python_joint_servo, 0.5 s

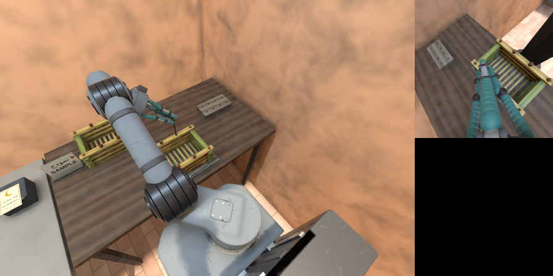R joints -38 37 60 64 -74 106 72, 552 -88 231, -37 -66 -65, -92 15 37, 18. Torso joints 855. Base. Camera -1 125 860, 48 -35 -80, -59 -80 0
arm.servo_j([-0.671, 0.653, 1.048, 1.118, -1.296, 1.845, 1.252])
arm.gripper.move(0.018)
torso.move(0.855)
base.move(0.000, 0.000, 0.000)

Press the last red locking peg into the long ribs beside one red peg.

arm.servo_j([-0.681, 0.664, 1.153, 1.097, -1.259, 1.757, 1.346])
arm.gripper.move(0.000)
